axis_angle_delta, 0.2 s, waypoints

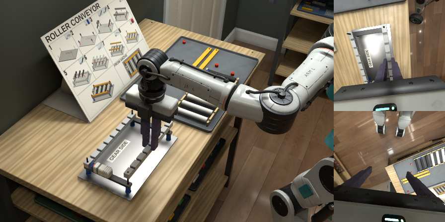R 439 33 1103, 0 0 -100, 0 100 0, 128. L 198 703 909, 0 1 -100, -85 -53 -1, 15. Base. Camera -530 1118 1732, 65 -41 -64, -51 -86 4

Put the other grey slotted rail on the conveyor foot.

right position: 0.0 0.0 0.0
left position: 0.0 0.0 -1.3; rotation: -0.82 0.26 0.51 0.1; gripper: 0.0
base: 0.0 0.0 0.0
